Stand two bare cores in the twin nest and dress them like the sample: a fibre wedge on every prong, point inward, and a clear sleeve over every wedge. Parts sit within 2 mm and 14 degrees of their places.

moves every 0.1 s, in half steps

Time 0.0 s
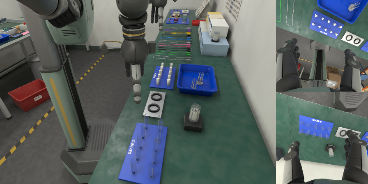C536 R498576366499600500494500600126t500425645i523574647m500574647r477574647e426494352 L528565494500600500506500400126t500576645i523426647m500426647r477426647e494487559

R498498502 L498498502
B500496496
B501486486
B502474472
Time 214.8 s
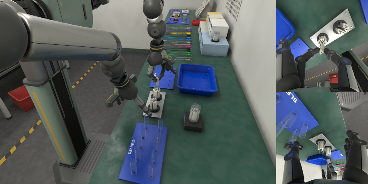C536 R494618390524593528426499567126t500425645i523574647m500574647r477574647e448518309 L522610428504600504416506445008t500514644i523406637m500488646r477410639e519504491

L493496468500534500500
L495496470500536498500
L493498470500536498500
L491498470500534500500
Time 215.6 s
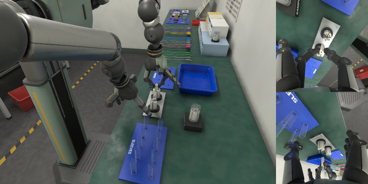C536 R494618390524593528426499567126t500425645i523574647m500574647r477574647e448518309 L519610413506600502400506495008t500514644i523406637m500488646r477410639e516502477

L495508476500516500500
L495508482500508500500
L498506488500506498500
L498502496
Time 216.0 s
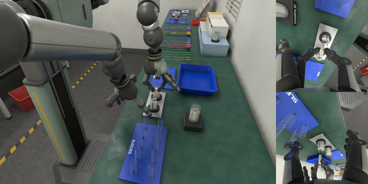C536 R494618390524593528426499567126t500425645i523574647m500574647r477574647e448518309 L518612409506600502400506504008t500514644i523406637m500488646r477410639e515503473

hold
L498498502
hold
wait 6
L500500502498500500500
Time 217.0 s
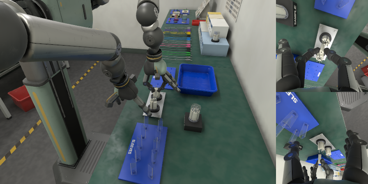C536 R494618390524593528426499567126t500425645i523574647m500574647r477574647e448518309 L518612408507600502400507505008t500514644i523406637m500488646r477410639e515503472

L500502502498500498500
L502502504498498498500
L502502504496498498500
L500502504
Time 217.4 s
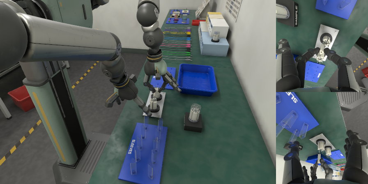C536 R494618390524593528426499567126t500425645i523574647m500574647r477574647e448518309 L519613408508600500400508504008t500514644i523406637m500488646r477410639e515503474

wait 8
L498498504
hold
hold
hold
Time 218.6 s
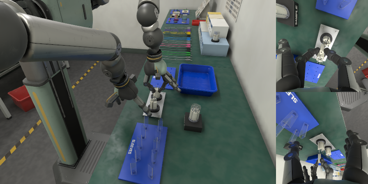C536 R494618390524593528426499567126t500425645i523574647m500574647r477574647e448518309 L519613409508600500400508504008t500514644i523406637m500488646r477410639e515503474

L498502502500502498500
L498504502500504496500
L498506502
L498506504
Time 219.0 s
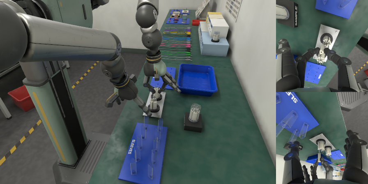C536 R494618390524593528426499567126t500425645i523574647m500574647r477574647e448518309 L519614409510600500401510505008t500514644i523406637m500488646r477410639e515504473

L498506504
L500506504
L500504502
hold
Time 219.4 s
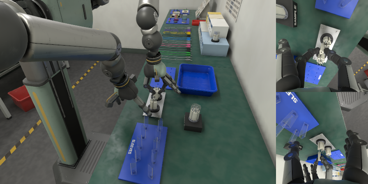C536 R494618390524593528426499567126t500425645i523574647m500574647r477574647e448518309 L519616409510600500401510505008t500514644i523406637m500488646r477410639e516505473

hold
hold
hold
L498502502
L498508500
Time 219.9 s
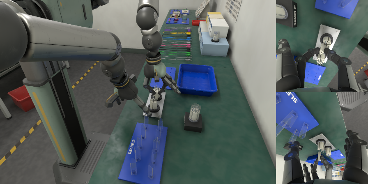C536 R494618390524593528426499567126t500425645i523574647m500574647r477574647e448518309 L519616409510600500401510505008t500514644i523406637m500488646r477410639e516505473

L498510500
L498506502
L498506502
hold
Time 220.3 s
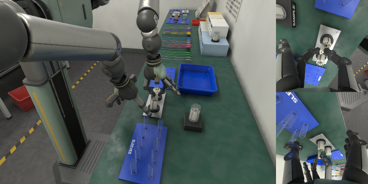C536 R494618390524593528426499567126t500425645i523574647m500574647r477574647e448518309 L519618408510600500401510505008t500514644i523406637m500488646r477410639e516506472

L498502502
hold
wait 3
L496500502
L496502500
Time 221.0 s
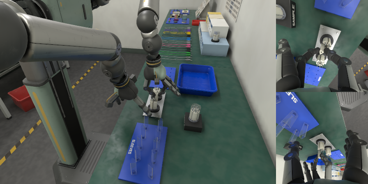C536 R494618390524593528426499567126t500425645i523574647m500574647r477574647e448518309 L519618408510600500401510505008t500514644i523406637m500488646r477410639e516506472

hold
hold
hold
hold
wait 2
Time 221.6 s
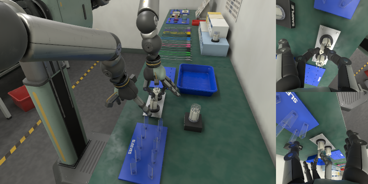C536 R494618390524593528426499567126t500425645i523574647m500574647r477574647e448518309 L519619408510600500401510505008t500514644i523406637m500488646r477410639e516507472

hold
L498498504
hold
hold
L498500502
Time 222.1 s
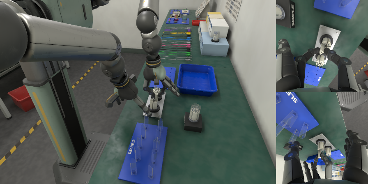C536 R494618390524593528426499567126t500425645i523574647m500574647r477574647e448518309 L519619408510600500401510505008t500514644i523406637m500488646r477410639e516507472

hold
hold
hold
Lt500499500m500502499
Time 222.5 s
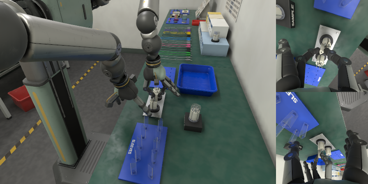C536 R494618390524593528426499567126t500425645i523574647m500574647r477574647e448518309 L519619408510600500401510505008t500514644i523406637m500488646r477410639e516507472

Lt500501500i500499500m500501500
Lm500499500
Lt500501500
Lt500501500i500500501m500498500
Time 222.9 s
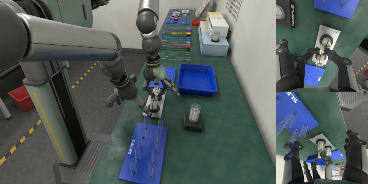C536 R494618390524593528426499567126t500425645i523574647m500574647r477574647e448518309 L519619408510600500401510505011t500515645i523406636m500487646r477410639e516507472

Lt500502500i500502502
Lt500502500i500501501m500498500
Lt500502500i500497497m500497500r500495496
Lt500502500i500494495r500491494
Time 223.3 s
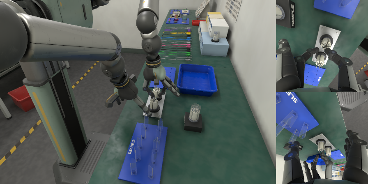C536 R494618390524593528426499567126t500425645i523574647m500574647r477574647e448518309 L519619408510600500401510505015t500517645i523407637m500484646r477408637e516507472

Lt500502500i500495496r500490493
Lr500492494
hold
Li500496497r500498498
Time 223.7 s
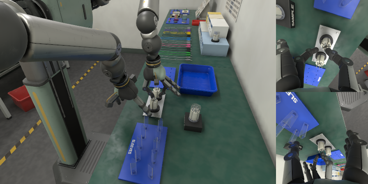C536 R494618390524593528426499567126t500425645i523574647m500574647r477574647e448518309 L519619408510600500401510505018t500518645i523404635m500483646r477399631e516507472

Li500496497
Li500496496
L500494502i500496496r500497498
L500490504
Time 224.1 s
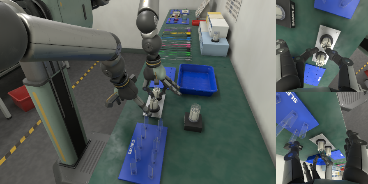C536 R494618390524593528426499567126t500425645i523574647m500574647r477574647e448518309 L519618408510600499401510505018t500519645i523402633m500483646r477399631e516507472

L500482504r500498498
L498476504i500496496
L498478504
hold
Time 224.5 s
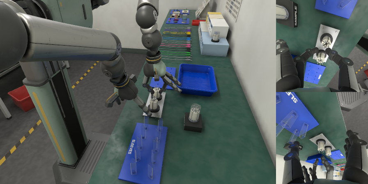C536 R494618390524593528426499567126t500425645i523574647m500574647r477574647e448518309 L519614409510600499401510505018t500519645i523402633m500483646r477398629e515504473

hold
hold
Li500496496
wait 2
L492500510
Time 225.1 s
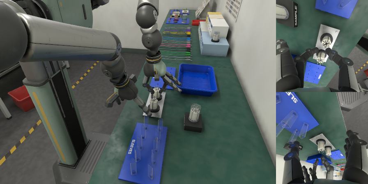C536 R494618390524593528426499567126t500425645i523574647m500574647r477574647e448518309 L519614409510600500401510505018t500519645i523403634m500483646r477398629e515504473

L487500518i500496496
L485500523
L485500521e500494508
L485502521
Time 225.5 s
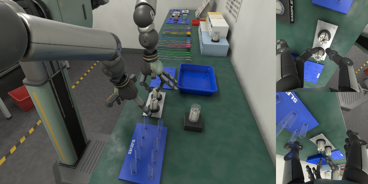C536 R494617390524593528426499567126t500425645i523574647m500574647r477574647e448518309 L516615413510600499401510505018t500519645i523403634m500483646r477398629e516503476

L489506518i500496497
L493512516
L497518514
L498522508i500496496
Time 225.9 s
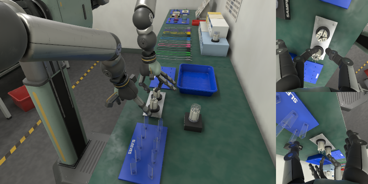C536 R494618390524593528426499567126t500425645i523574647m500574647r477574647e448518309 L515618416510600499401510505018t500519645i523401632m500483646r477398629e517504477

L500524502
L498522502i500496497
L496522502
L498522502
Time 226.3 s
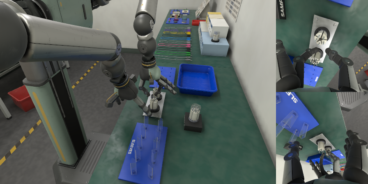C536 R494618390524593528426499567126t500425645i523574647m500574647r477574647e448518309 L514624416510600500401510505018t500519645i523398630m500483646r477398629e518508476

L500522502i500499499
L500518504
L498516504
L498512502
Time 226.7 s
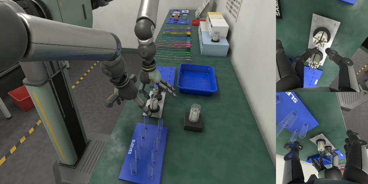C536 R494618390524593528426499567126t500425645i523574647m500574647r477574647e448518309 L515628416510600500401510505018t500519645i523398629m500483646r477398629e518511475

L498512502
hold
hold
L498498502
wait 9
Lt500504500m500496500
Lt500507500m500493500
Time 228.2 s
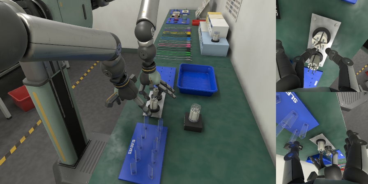C536 R494618390524593528426499567126t500425645i523574647m500574647r477574647e448518309 L515629416510600500401510505019t500519645i523398629m500482646r477398629e518512475

L498498502t500510500m500490500
Lt500512500m500489500
Lt500510500m500490500
hold
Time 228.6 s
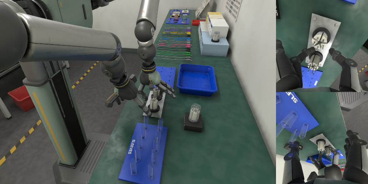C536 R494618390524593528426499567126t500425645i523574647m500574647r477574647e448518309 L515629416510600500401510505042t500530645i523398629m500471647r477398629e518512475

Lm500497500
hold
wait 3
L500498500
L498496498
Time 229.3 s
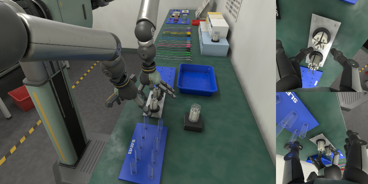C536 R494618390524593528426499567126t500425645i523574647m500574647r477574647e448518309 L515629416510600500401510505048t500534645i523398629m500468647r477398629e518512475

L496498496
L498498492
L504500490
L506498488
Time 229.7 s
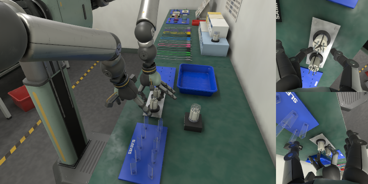C536 R494618390524593528426499567126t500425645i523574647m500574647r477574647e448518309 L515629413510600500401510505048t500534645i523398629m500468647r477398629e518512473

L504498490
L502500490
L500500490
L498500490
